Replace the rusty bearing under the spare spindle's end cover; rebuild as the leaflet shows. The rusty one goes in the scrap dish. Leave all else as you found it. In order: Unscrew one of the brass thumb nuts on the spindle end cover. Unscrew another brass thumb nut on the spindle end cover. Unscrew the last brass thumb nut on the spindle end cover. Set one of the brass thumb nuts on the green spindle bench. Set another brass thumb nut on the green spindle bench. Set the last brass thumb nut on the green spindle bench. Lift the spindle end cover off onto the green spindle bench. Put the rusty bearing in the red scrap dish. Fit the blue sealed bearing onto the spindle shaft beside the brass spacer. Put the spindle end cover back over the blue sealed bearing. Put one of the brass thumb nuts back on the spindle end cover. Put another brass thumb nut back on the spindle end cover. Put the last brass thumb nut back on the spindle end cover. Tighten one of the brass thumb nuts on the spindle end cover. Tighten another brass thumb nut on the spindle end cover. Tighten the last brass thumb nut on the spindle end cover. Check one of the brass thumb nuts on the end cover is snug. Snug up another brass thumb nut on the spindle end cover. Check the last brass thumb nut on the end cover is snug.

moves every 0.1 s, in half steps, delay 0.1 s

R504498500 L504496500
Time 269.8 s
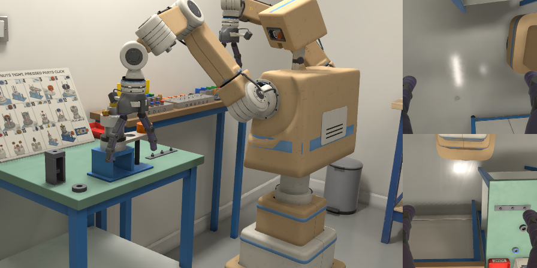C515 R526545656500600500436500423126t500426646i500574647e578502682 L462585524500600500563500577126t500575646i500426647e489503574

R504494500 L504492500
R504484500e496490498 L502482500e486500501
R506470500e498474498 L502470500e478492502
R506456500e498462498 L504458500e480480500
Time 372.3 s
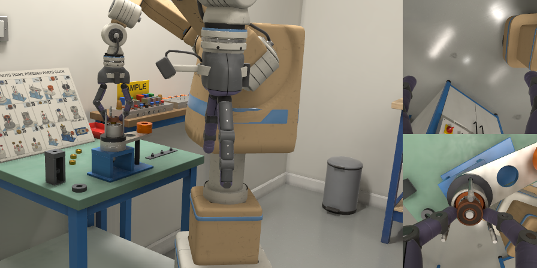C515 R440576582500600500591499541027t500478646i500521647e448485633 L509550401500600500487500599126t500575646i500426647e487477450

hold
hold
Rt500510497i500486496
Rt500506498i500491497
Rt500505498i500493498
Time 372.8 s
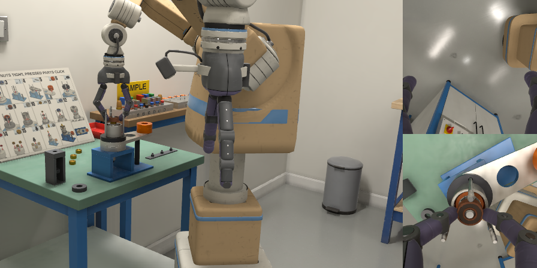C515 R440576582500600500591499541026t500478646i500521647e448485633 L509550401500600500487500599126t500575646i500426647e487477450

hold
R502496502
R502486502
R502472502
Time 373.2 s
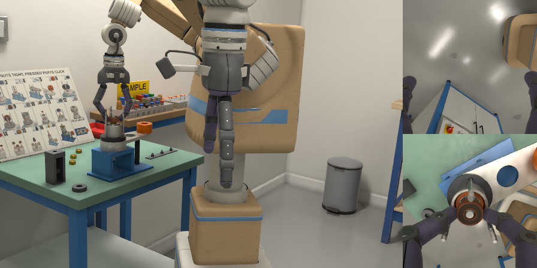C515 R440576582501600500591499541027t500478646i500522647e448484633 L509550401500600500487500599126t500575646i500426647e487477450

R504460504
R504454504
R502452502
R502456502
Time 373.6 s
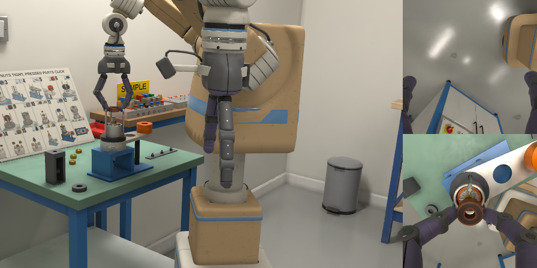C515 R440568583500600500591500541027t500478646i500522647e451481634 L509550401500600500487500599126t500575646i500426647e487477450

R502472502
R502488502
hold
R502498502
R502496506
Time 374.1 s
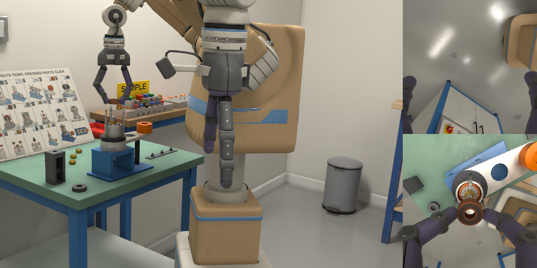C515 R440563583500600500591499541027t500478646i500522647e453478634 L509550401500600500487500599126t500575646i500426647e487477450

R496488526500502500500
R488482551500506500500e513490541
R480494579500510502500e513498561
R474514598500510502500e510514573
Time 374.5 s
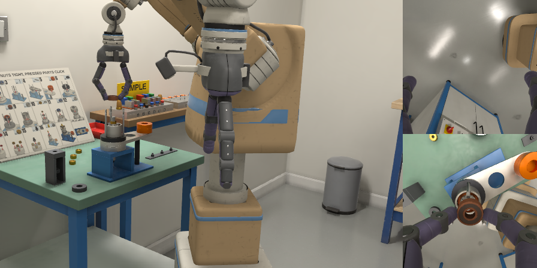C515 R437561592500600500593500537027t500478646i500522647e455477643 L509550401500600500487500599126t500575646i500426647e486477450

R471528606500510500500
R469530606502510500500t500506498i500491497
R469532606502510502500t500507498i500489497
R470534602502510502500t500509497i500488496
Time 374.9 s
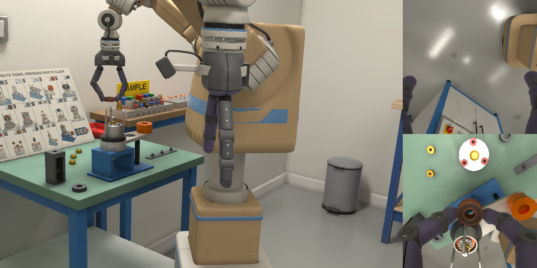C515 R430568614500600500595500530027t500478646i500522647e457483659 L509550401500600500487500599126t500575646i500426647e487477450

R470534604502510502500t500510497i500486495
R470534604502508502500t500511497i500485495e518528552
R472534604502508502500t500512496i500483494
R472532604502510502500
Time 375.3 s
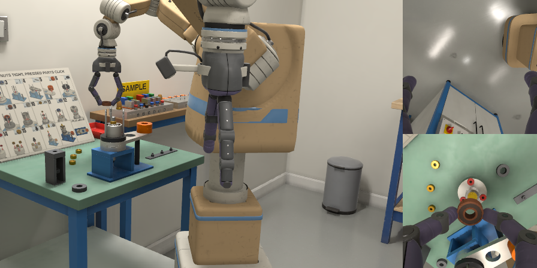C515 R424575632500600500597500525026t500479646i500521646e460489669 L509550401500600500487500599126t500575646i500426647e487477450

R469534606502510502500
R468532604502510502500
R468532602502510502500
R470532604502510502500
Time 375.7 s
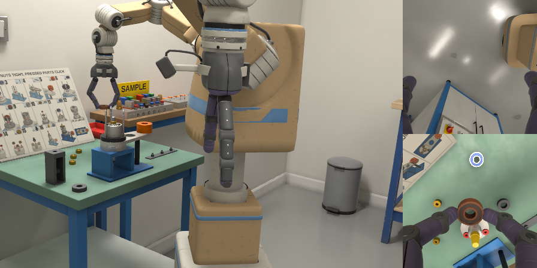C515 R418582654500600500598500518026t500479646i500521646e464496678 L509550401500600500487500599126t500575646i500426647e487477449

R470530600504508504500
R470532602504508504500
R468532602502510504500e486536501
R466530600502510502500e477542492
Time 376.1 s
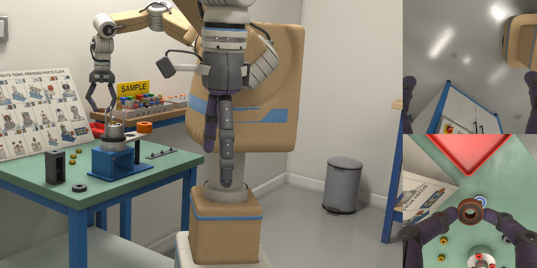C515 R412590675499600501599501512026t500479646i500521646e464502681 L509550401500600500487500599126t500575646i500426647e487477450

R468534602502510502500e463548481
R468538598502510502500e452554470
R476544576504508504500e455560462
R482546551e459562461
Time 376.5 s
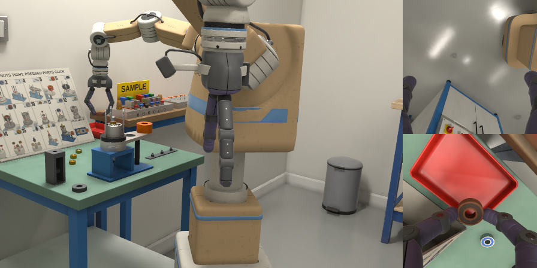C515 R405598696498600501600502504026t500479646i500521646e458512678 L509550401500600500487500599126t500575646i500426647e487477450

R490528523502502502500e472538472
Re487516483
Rt500509497i500486495
R502496498t500506498i500491497
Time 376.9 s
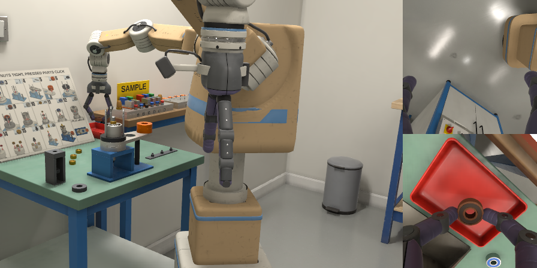C515 R403603701498600502600502503026t500479646i500521646e452520672 L509550401500600500487500599126t500575646i500426647e487477450

R502502498t500505499i500492498
R504520498
R504538498
R506544498i500492498
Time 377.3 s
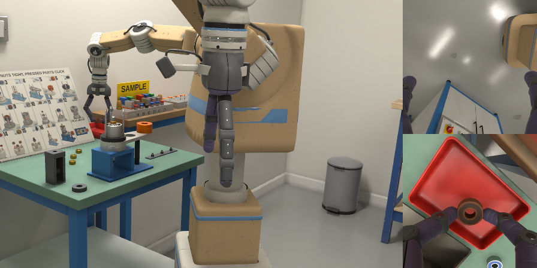C515 R403607701498600502600502503027t500478646i500522647e452521673 L509550401500600500487500599126t500575646i500426647e487477450

R504542498
R504536498
R504530498
R504516500
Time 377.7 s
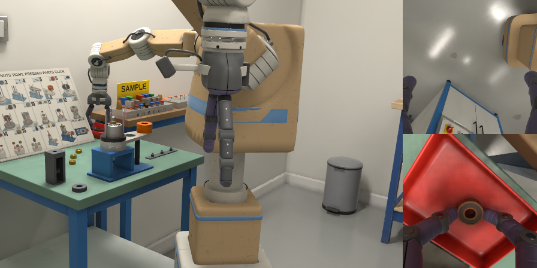C515 R404616701498600502600502503027t500478646i500522647e452527672 L509550401500600500487500599126t500575646i500426647e487477450

hold
Rt500507497i500492498
Rt500509497i500490498
Rt500507498i500492499
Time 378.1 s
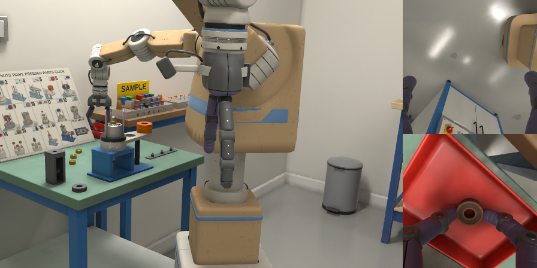C515 R404616701498600502600502503026t500478646i500521645e451528671 L509550401500600500487500599126t500575646i500426647e486477450

Rt500502500i500497500
Rt500499500i500501500
Rt500497500i500503500
R502502500t500495500i500505500
Rt500491500i500510501
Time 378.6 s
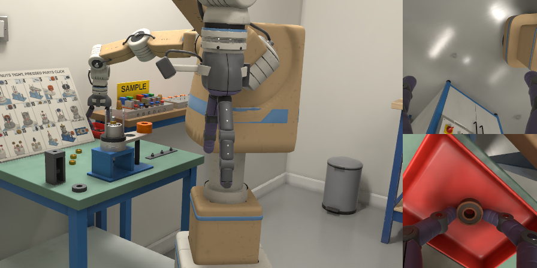C515 R404616701497600502600503503029t500477646i500522645e451528671 L509550401500600500487500599126t500575646i500426647e486477450

Rt500490500i500511502
Rt500491500i500512502
R506496498t500497500i500513502
R506468496t500502500i500513503
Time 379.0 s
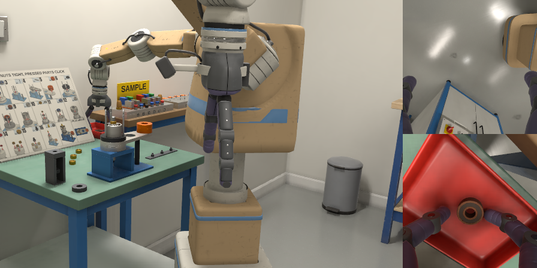C515 R403616701497600502600503503042t500467646i500525645e451528671 L508550401500600500487500599126t500575646i500426647e487477450

R509440489500496500500i500511502
R523434460498492498500i500499500
R536444427498488498500i500494499
R544456407498486498500t500501500i500492499
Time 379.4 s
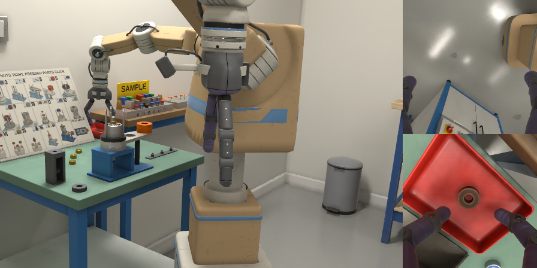C515 R405608698498600502600502505052t500469646i500538647e456520677 L508550402500600500487500599126t500575646i500426647e487477450

R546468403498486496500
R546478399498486496500
R544488403496486496500e511486507
R536510427496488496500e498492498
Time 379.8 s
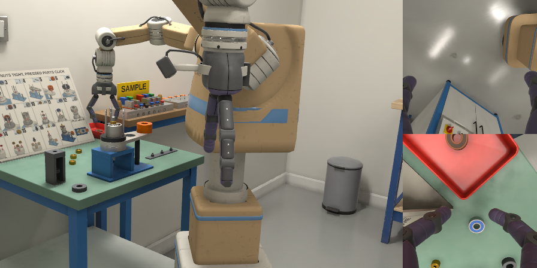C515 R415600675498600502599501517044t500469646i500530646e466514685 L509550401500600500487500599126t500575646i500426647e487477450

R526530450496492496500e491502493
R514526475
R507510493498498498500
hold
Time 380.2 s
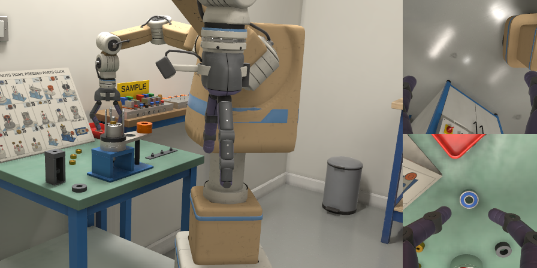C515 R419605666500600500598500522044t500469646i500530646e465515685 L508550401500600500487500599126t500575646i500426647e487477450

hold
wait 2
R502496500
R502496498
hold
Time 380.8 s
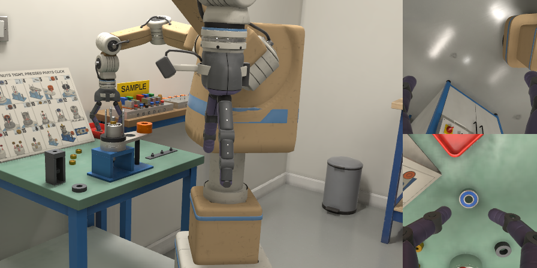C515 R419605666501600500598499522044t500469646i500530646e465515685 L509550401500600500487500599126t500575646i500426647e487477450

hold
hold
R502516500
R500536500
R500544500
